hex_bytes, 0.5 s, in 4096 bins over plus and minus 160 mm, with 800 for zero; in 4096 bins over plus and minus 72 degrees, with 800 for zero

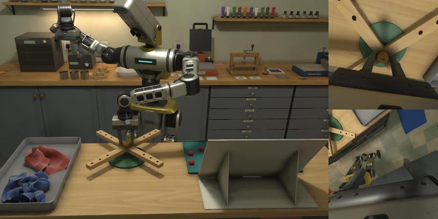R -470 353 1475, 0 100 0, -97 0 26, 110. L -163 675 1166, 0 100 0, -100 0 -2, 42. Base. Camera 761, 0 40 92, 100 -1 0

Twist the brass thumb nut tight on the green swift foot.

8008008008008008000008018037FF8068001EC9E0800800800
